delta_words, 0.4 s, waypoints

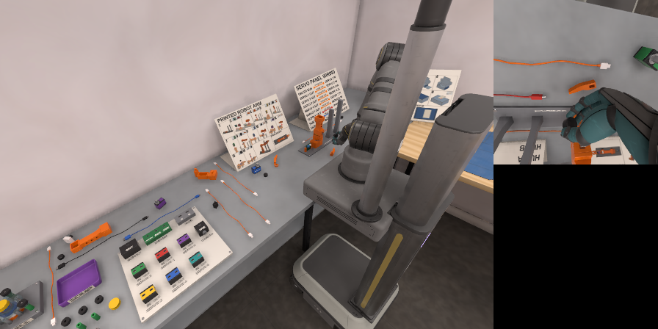R 407 694 1050, -9 28 96, -37 88 -29, 14, tips 14 25 105, 20 51 106, 5 52 105. Base. Camera 785, -7 62 78, 99 11 0

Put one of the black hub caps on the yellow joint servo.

R left 27 up 2 away 8 tipaway 6 ccw 18 tipleft 5 close 14t501513496i498492498m501494498 B500500500
